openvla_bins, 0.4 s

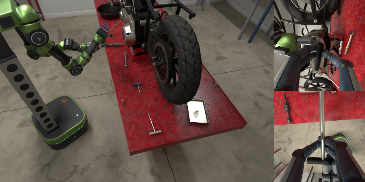R -292 -401 1582, -9 44 89, 23 88 -41, 0, tips 0 -1 143, 12 5 146, -12 5 145. L -333 -377 1551, 97 -17 17, -5 55 83, 9, tips 0 14 143, 12 -12 146, -12 -13 145. Base. Camera 1906, 2 -65 -76

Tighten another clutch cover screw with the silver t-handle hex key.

128 128 128 128 128 128 0 128 128 128 128 128 128 128 128 128 128 128 128 129 127 129 0 128 128 128 128 128 128 128 128 128 128 128 128
